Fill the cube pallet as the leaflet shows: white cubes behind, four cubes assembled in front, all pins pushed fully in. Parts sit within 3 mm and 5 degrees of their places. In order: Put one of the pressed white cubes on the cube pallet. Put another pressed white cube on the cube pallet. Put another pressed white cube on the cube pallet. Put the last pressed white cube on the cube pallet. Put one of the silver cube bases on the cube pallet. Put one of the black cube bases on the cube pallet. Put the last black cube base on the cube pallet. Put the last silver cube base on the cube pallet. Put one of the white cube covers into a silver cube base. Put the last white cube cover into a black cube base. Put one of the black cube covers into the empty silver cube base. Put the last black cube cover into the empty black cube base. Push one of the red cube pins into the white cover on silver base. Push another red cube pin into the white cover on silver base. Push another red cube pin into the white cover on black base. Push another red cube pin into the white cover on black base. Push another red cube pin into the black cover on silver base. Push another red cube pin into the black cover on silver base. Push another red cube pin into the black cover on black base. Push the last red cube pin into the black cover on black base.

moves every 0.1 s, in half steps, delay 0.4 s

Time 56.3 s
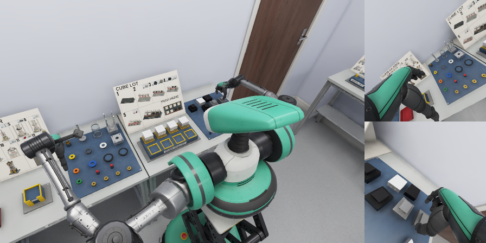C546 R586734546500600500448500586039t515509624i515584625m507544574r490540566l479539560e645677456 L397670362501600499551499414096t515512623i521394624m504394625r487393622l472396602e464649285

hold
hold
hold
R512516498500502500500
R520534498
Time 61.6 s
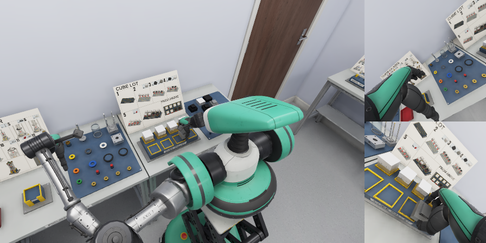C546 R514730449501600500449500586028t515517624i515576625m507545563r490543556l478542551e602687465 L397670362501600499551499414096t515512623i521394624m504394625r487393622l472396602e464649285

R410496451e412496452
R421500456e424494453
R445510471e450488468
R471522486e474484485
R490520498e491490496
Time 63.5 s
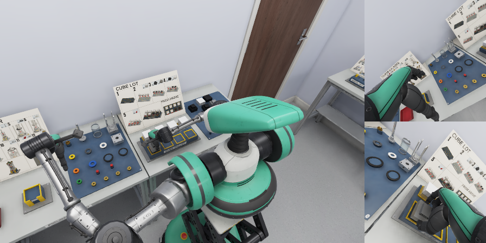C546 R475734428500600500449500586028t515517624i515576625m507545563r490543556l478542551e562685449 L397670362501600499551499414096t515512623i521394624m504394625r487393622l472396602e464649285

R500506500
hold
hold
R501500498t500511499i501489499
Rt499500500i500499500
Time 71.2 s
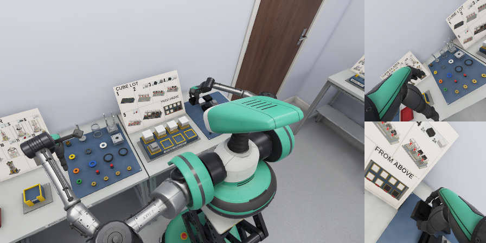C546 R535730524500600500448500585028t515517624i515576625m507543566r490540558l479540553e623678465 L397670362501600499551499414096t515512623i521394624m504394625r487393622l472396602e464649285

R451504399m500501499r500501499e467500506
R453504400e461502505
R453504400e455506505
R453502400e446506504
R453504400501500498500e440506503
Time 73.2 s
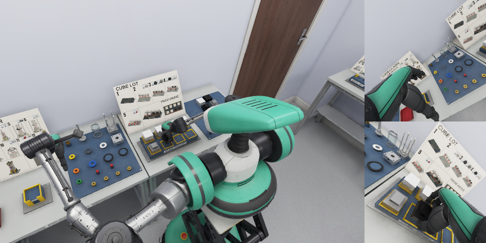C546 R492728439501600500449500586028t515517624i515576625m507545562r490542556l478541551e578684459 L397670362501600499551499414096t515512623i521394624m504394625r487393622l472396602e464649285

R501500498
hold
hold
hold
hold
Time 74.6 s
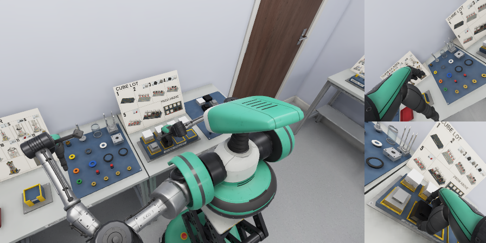C546 R492734438501600500450500587028t515517624i515576625m507545562r490542556l478541551e578686458 L397670362501600499551499414096t515512623i521394624m504394625r487393622l472396602e464649285

hold
hold
Rt501511498i501489498
Rt499500500i500499500
Rt500499500i500501500
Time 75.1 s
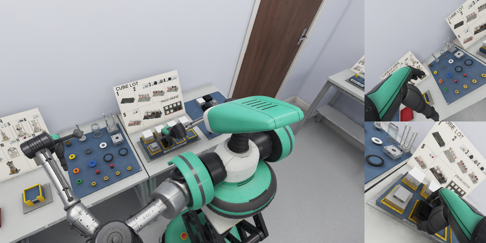C546 R492737438501600500450500587028t515517624i515576625m507545562r490542556l478541551e578688458 L397670362501600499551499414096t515512623i521394624m504394625r487393622l472396602e464649285

Rt500499500i500502500
Rt500499500i500502500
Rt500498500i500502500
Rt500494500i500505500m500499504r500500503l500499501
Rt500495500m500499506r500499504l500498505
Rr500497505
Rt500499500m500500506r500499506
Rm500500506
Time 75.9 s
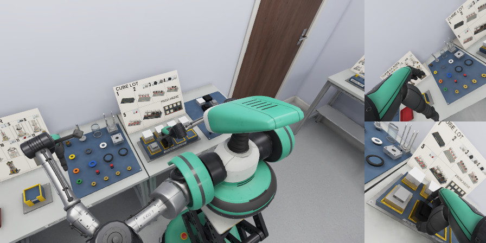C546 R492737438501600500450500587033t515514624i515579625m507545562r490542556l478541551e578688458 L397670362501600499551499414096t515512623i521394624m504394625r487393622l472396602e464649285

Rr500501503l501500502
R500484500r500500502e497486503
R500456500r500500502e496476505
R503428503m500500501l500500502e499468508
R511410511e506460511
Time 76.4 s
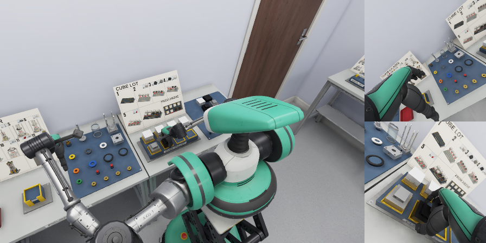C546 R492737438501600500450500587039t515509624i515584625m507544571r490540564l478539556e578688458 L397670362501600499551499414096t515512623i521394624m504394625r487393622l472396602e464649285

R526420532500502500500
R545450558500504500500
R558486578500506500500
R564508585500506500500
R564518585e590498518
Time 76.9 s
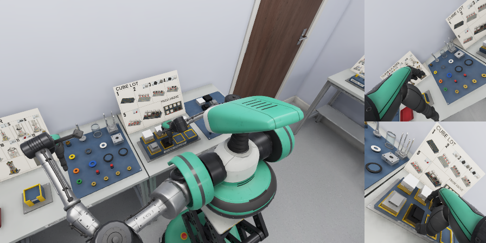C546 R493724439500600500450500587039t515509624i515584625m507544574r490540566l479539559e578681460 L397670362501600499551499414096t515512623i521394624m504394625r487393622l472396602e464649285

R564520585500504500500
R564520585500506500500
R564518585498506499500
R564520585
R563520587500504500500
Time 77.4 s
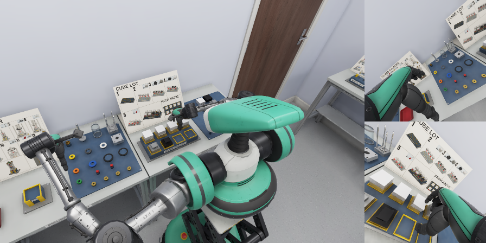C546 R507720458500600501454499589039t515509624i515584625m507544574r490540566l478539559e598679466 L397670362501600499551499414096t515512623i521394624m504394625r487393622l472396602e464649285

R564520585500506500500e568496487
R562520584500506500500e560490486
R561520586500506500500
R564520585
R564520585502504501500
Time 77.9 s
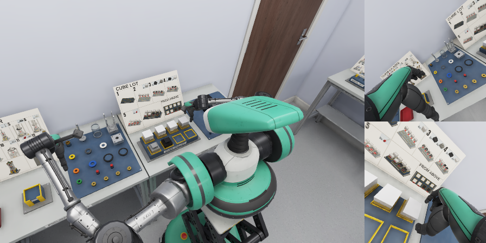C546 R523724479500600500457500590039t515509624i515584625m507544574r490540566l478539559e620680465 L397670362501600499551499414096t515512623i521394624m504394625r487393622l472396602e464649285

R563520587502506501500
R561518586500506500500
R562518584500506500500
R556518573e515492495
R544514560502504501500
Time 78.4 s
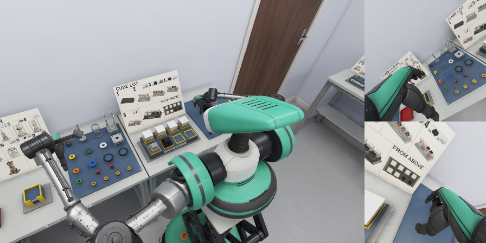C546 R542730504500600500462500592039t515509624i515584625m507544574r490540566l478539559e634679461 L397670362501600499551499414096t515512623i521394624m504394625r487393622l472396602e464649285

R527506539
R513502516
hold
R500500500
R500500500
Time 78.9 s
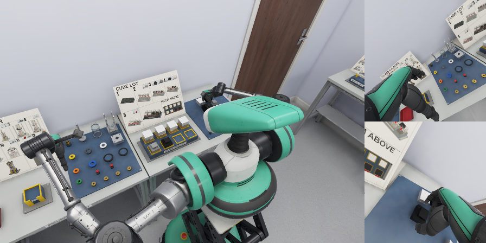C546 R556735522500600500465500594039t515509624i515584625m507544574r490540566l478539559e639678459 L397670362501600499551499414096t515512623i521394624m504394625r487393622l472396602e464649285

hold
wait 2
R503518499
R504534500498500499500
R504540502
R501532503
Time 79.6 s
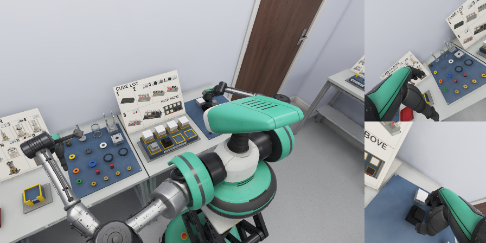C546 R558736526500600501466499594039t515509624i515584625m507544574r490540566l478539559e639678459 L397670362501600499551499414096t515512623i521394624m504394625r487393622l472396602e464649285

R500530500
R499526497
R500516500
R502508501
hold
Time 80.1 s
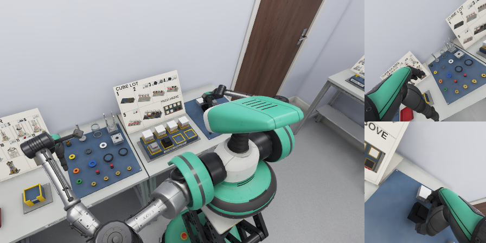C546 R559743526501600500466501594039t515509624i515584625m507544574r490540566l478539559e639680459 L397670362501600499551499414096t515512623i521394624m504394625r487393622l472396602e464649285

hold
hold
Rt500505500i500494500
R500498500t500511500i500489500
Rt500511500
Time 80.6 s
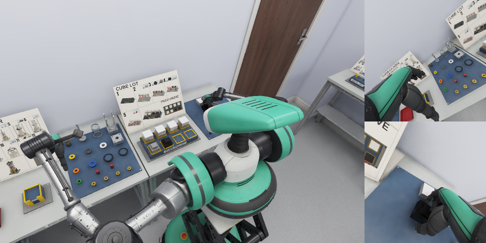C546 R559747526501600500466500594039t515509624i515584625m507544574r490540566l478539559e638682459 L397670362501600499551499414096t515512623i521394624m504394625r487393622l472396602e464649285

Rt500505500i500496500m500500499r500500499
Rt501511498i502489498m500500497r500500497l501500498
Rt501519496i502481496
Rt501520496i502480496m500500497r500500497l501500497
Rt502523496i502478495m500500497r500500497
R499486493m500500497l501500498
R497466481m500500497r500500497l500500498
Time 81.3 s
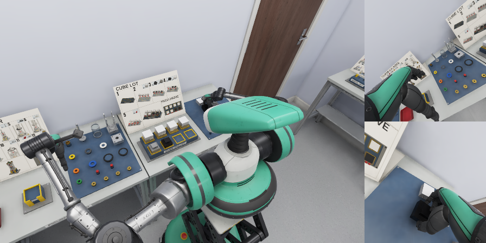C546 R559747526501600500466500594030t515516625i515577626m507544573r490541565l479539559e638682459 L397670362501600499551499414096t515512623i521394624m504394625r487393622l472396602e464649285

R492456456500498500500m500500497l500500498
R485462422500496500500
R481470401500494500500m500500497r500501497l500501498
R477474393500492500500
R477476393498492499500t501522495m500500497l500501498e513488495
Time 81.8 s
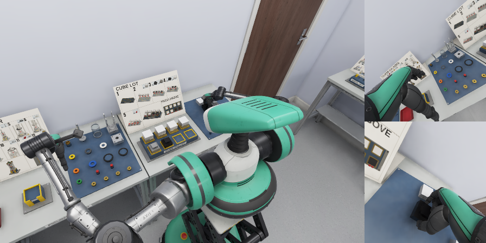C546 R559742524500600500466500594028t515517625i515576625m507544568r490540561l479539555e639681459 L397670362501600499551499414096t515512623i521394624m504394625r487393622l472396602e464649285

R477476395498494499500
R470476396498494499500m500501498r500501499l500501499
R462476400498492499500
R451476404500490500500
R443478409500490500500r499501499l500501499
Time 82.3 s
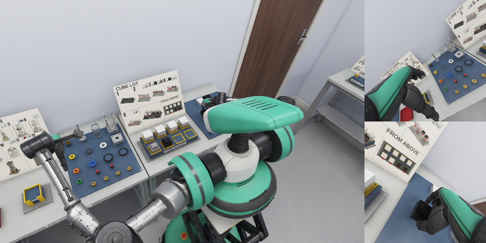C546 R553735498500600501461499592028t515517624i515576625m507544564r490541557l479541552e645678456 L397670362501600499551499414096t515512623i521394624m504394625r487393622l472396602e464649285

R436480415498490499500e431508530
R431480421498490499500e419506529
R437488433500492500500e421510523
R451504447500494500500e436514514
R469520465
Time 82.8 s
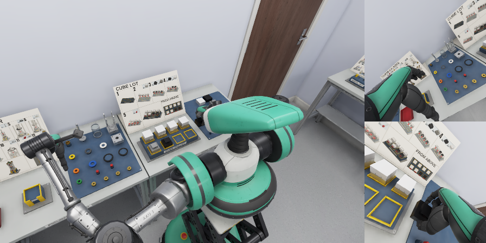C546 R542730475500600501455499589028t515517624i515576625m507545563r490542557l478542551e639680459 L397670362501600499551499414096t515512623i521394624m504394625r487393622l472396602e464649285

R485530485
R493528495499498502500
R498516499
hold
hold
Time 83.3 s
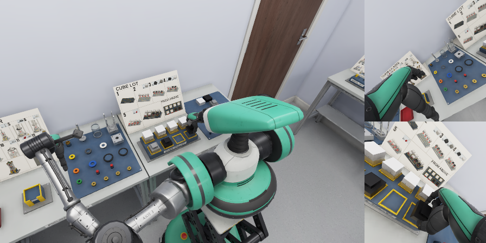C546 R527730459501600501449500586028t515517624i515576625m507545563r490543556l478542551e621683464 L397670362501600499551499414096t515512623i521394624m504394625r487393622l472396602e464649285

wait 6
R503502499500502500500
R503506499500504500500
R502510501
R500512500
R500512500
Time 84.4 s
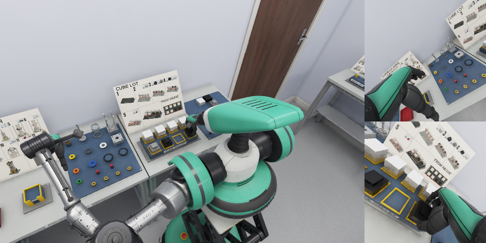C546 R527733459500600500449500586028t515517624i515576625m507545563r490543556l478542551e621685464 L397670362501600499551499414096t515512623i521394624m504394625r487393622l472396602e464649285

R500512500
R500508500
hold
hold
Rt502517497i502483497
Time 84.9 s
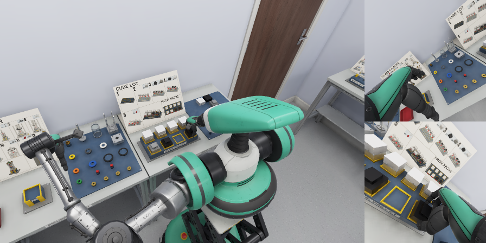C546 R527736459500600500450500587028t515517624i515576625m507545563r490543556l478542551e621686464 L397670362501600499551499414096t515512623i521394624m504394625r487393622l472396602e464649285

Rt500506499i500494499
Rt500499500i500501500
Rt500499500i500501500
Rt500498500i500502500
Rt500498500i500502500
Rt500494500i500505500m500499502r500499501l500499501
Ri500505500m500499506r500497503l501498504
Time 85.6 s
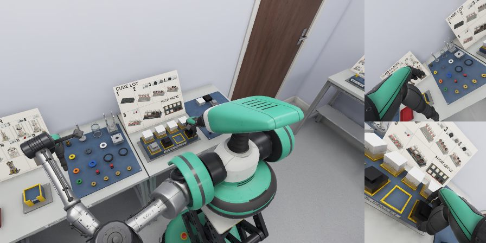C546 R527737459500600500450500587030t515516624i515577625m507545563r490543556l478542551e621687464 L397670362501600499551499414096t515512623i521394624m504394625r487393622l472396602e464649285

Rt500496500m500498507r500498506l500499503
Rt500499500m500499507r500499504l501498505
Rm500500506r500500503l500500503
Rr500500502l500500503
R500494500r500500502l500500502
R500470500r500500502
R503444503m500500501r500500502
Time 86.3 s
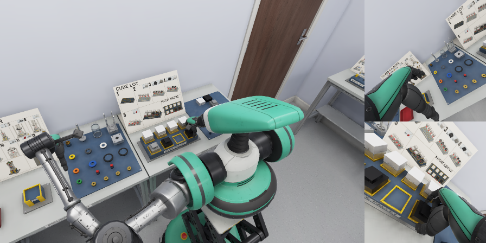C546 R527737459500600500450500587039t515509624i515584625m507543570r490540561l478540555e621687464 L397670362501600499551499414096t515512623i521394624m504394625r487393622l472396602e464649285

R513426521r500500502l501500501e516464504
R524428540500502500500r500500502e532458500
R538458564
R548494583500502500500l500499501
R554514594
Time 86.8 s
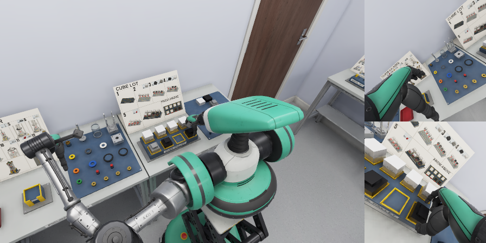C546 R527731459500600500450500587039t515509624i515584625m507543574r490540564l478540558e621685464 L397670362501600499551499414096t515512623i521394624m504394625r487393622l472396602e464649285

R554518594500504500500
R554518594
R555518592500504500500
R554518594
R554518594500502500500e528490486
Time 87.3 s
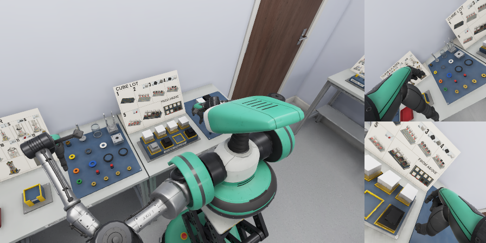C546 R536723474500600500451499587039t515509624i515584625m507543574r490540566l479539559e635678461 L397670361501600499551499414096t515512623i521394624m504394625r487393622l472396602e464649285

R554518594500502500500e519488491
R554518594502504501500
R554518594
R553518591
R553518591500504500500
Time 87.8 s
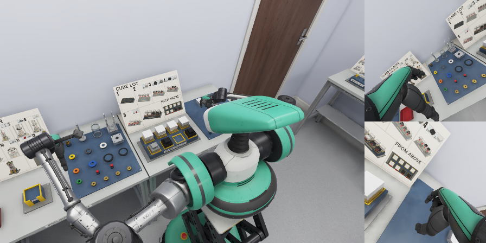C546 R552728501500600500454500589039t515509624i515584625m507543574r490540566l478539560e645677456 L397670362501600499551499414096t515512623i521394624m504394625r487393622l472396602e464649285

R552516589
R543512574
R532508554503502499500
R516504528
R505502509
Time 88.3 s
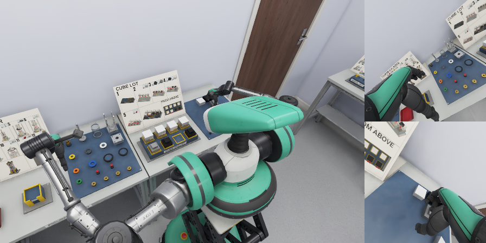C546 R567733526500600500456500590039t515509624i515584625m507543574r490540566l478539560e647677455 L397670362501600499551499414096t515512623i521394624m504394625r487393622l472396602e464649285

hold
hold
R500500500
hold
hold
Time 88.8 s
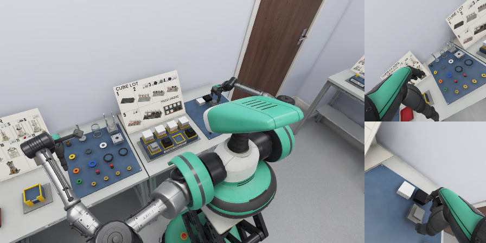C546 R574735538500600500457500590039t515509624i515584625m507543574r490540566l478539560e644678457 L397670362501600499551499414096t515512623i521394624m504394625r487393622l472396602e464649285

R500518500499502502500
R503534499
R503540499499502502500
R502534501
R500530500
R500526500
R498518499
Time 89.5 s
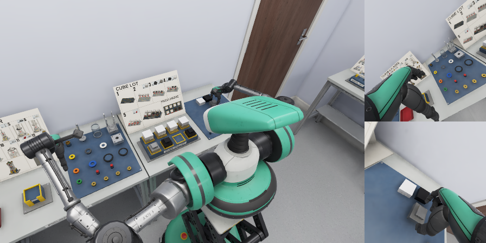C546 R574739538500600500458500591039t515509624i515584625m507543574r490540566l478539560e644679457 L397670362501600499551499414096t515512623i521394624m504394625r487393622l472396602e464649285

hold
R500500500
hold
hold
Rt500505500i500494500
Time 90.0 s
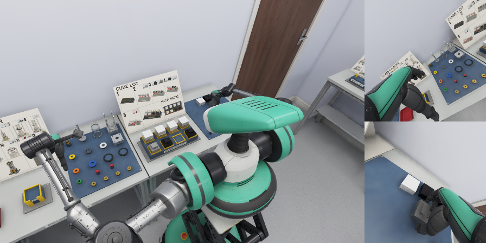C546 R574747538499600500458500591039t515509624i515584625m507543574r490540566l478539560e643681457 L397670362501600499551499414096t515512623i521394624m504394625r487393622l472396602e464649285

R500498500t500511500i500489500
Rt500507500i500493500
Ri501496500m500500499
Rt501510498i502490498m500500497r500501498l501501498
Rt501518497i502482497r500500497
Rt502519496i502481496m500500497l501501497
Rt502522495i502478495m500500497r500500497
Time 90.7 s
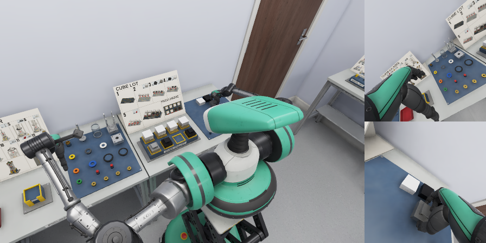C546 R574747538499600500458500591030t515515625i515578626m507543574r490540566l478539560e643681457 L397670362501600499551499414096t515512623i521394624m504394625r487393622l472396602e464649285

R499482497t502523495m500500497r500500497l500500498
R498454495m500500497l500500498e506480500
R484440476m500500497r500500497l500500498
R462446445500498500500
R446462421t502522496m500500497r500501497l500501498
R439468414500496500500
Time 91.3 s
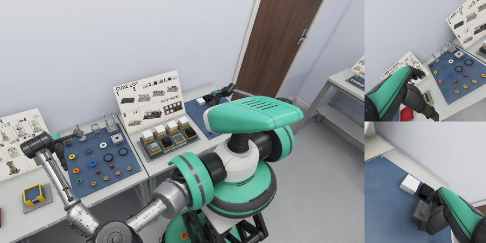C546 R574746538500600500458500591028t515517624i516576625m507544569r490540562l479540556e643681457 L397670362501600499551499414096t515512623i521394624m504394625r487393622l472396602e464649285

R439474412
R439474412498496499500m500501498r500501498l500501498
R437474411e485496511
R437474411500496500500e477496514
R438476409m500501499r500502499e472498516
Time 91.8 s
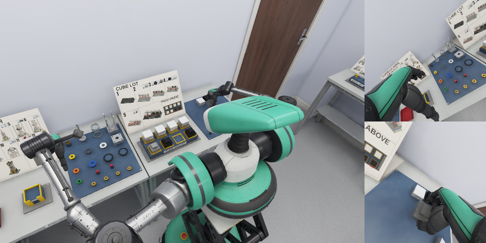C546 R564734523499600501457499590028t515517624i515576625m507544565r490541558l478541553e646677456 L397670362501600499551499414096t515512623i521394624m504394625r487393622l472396602e464649285

R439474412500496500500
R439474412499496497500
R439474412
R437476411500496500500
R439474412500496500500
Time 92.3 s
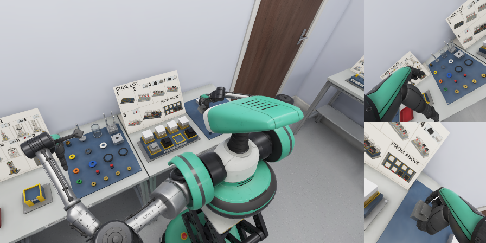C546 R549728503499600501455499589028t515517624i515576625m507545563r490542556l478542551e642677458 L397670362501600499551499414096t515512623i521394624m504394625r487393622l472396602e464649285

R439474412500496500500e424498520
R439474414e417494517
R439478414500496500500e412496513
R440484414e408500507
R447496424
